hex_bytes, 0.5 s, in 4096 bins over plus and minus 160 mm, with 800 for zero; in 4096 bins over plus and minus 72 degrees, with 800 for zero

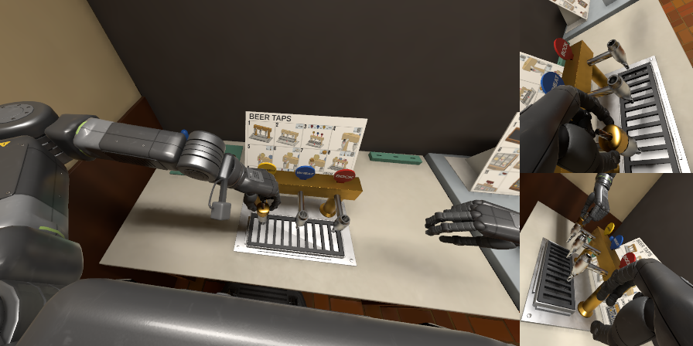R 412 404 129, -36 91 18, -82 -40 41, 26, tips 15 26 124, 24 67 126, 7 68 126, -10 40 66, -21 39 60. L 6 422 206, 2 100 -7, -97 0 -23, 17, tips 11 -25 125, 21 -70 126, 7 -44 70, -10 -42 62, -22 -41 56. Base. Head 7 52. Camera 625, 0 80 60, 100 0 0

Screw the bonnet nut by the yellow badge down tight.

800800800800800800B9A8008008008008008008008008008008008008008008008048027FF800800800FFF7917FB813871807812800800800800800800800800800800800800800800
